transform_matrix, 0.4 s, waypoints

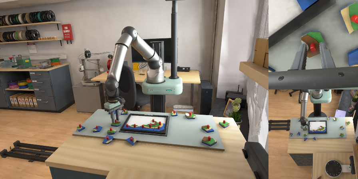R 557 -186 48, 0 0 -100, 87 -49 0, 24. Base. Camera 1441 170 544, -92 -24 -31, -23 97 -6
matrix: 0.494 0.869 -0.004 0.557 0.869 -0.494 0.003 -0.186 0.000 -0.005 -1.000 0.048; gripper: 0.024
base: 0.000 0.000 0.000

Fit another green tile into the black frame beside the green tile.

matrix: 0.494 0.869 -0.003 0.557 0.869 -0.494 0.002 -0.186 0.000 -0.004 -1.000 0.045; gripper: 0.000
